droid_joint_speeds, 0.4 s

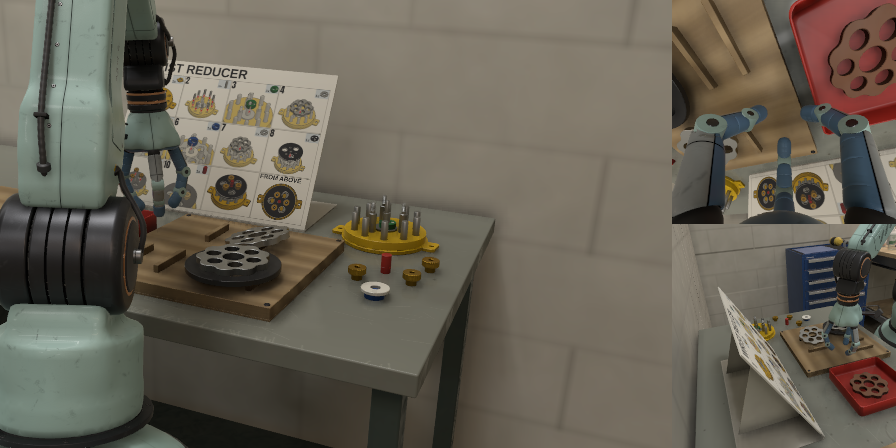R joints -5 5 110 -7 55 -9, 396 15 74, -2 -8 -100, 95 31 -5, 44, tips 0 -30 146, 26 15 146, -26 15 146. Torso joints 154. Base. Camera -703 -244 409, 95 -3 -31, -1 -100 6

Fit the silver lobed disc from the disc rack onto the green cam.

[0.49, -0.06, 0.09, -0.12, -0.02, -0.85, 0.69, 0.000, 0.000, 0.000, 0.000, 0.000, 0.000, 0.000, 0.000, 0.000, 0.000, 0.000, 0.000, 0.000]
